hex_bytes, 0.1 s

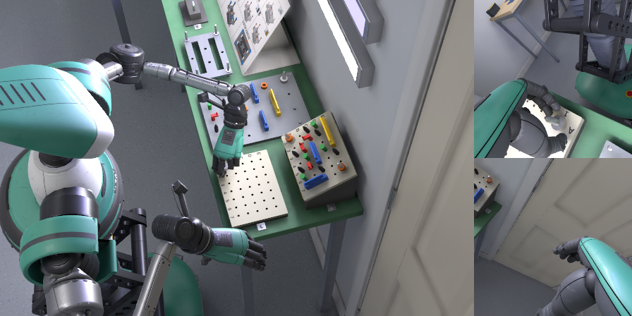R -69 1312 603, 0 100 0, 99 0 14, 96, tips 15 -12 123, 21 106 124, 4 106 125, -13 107 122, -28 104 102. L -109 1624 1038, -1 100 -1, 33 1 94, 34, tips 15 -22 124, 24 -71 125, 7 -71 126, -10 -40 64, -22 -40 58. Base. Camera 1652, -4 84 55, 100 4 0

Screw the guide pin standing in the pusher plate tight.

8008008008008008000008008008008008008008008008008008008008008008008038068008007F957FA4E8008008008008008008008008008008008007FD7FF813800800800
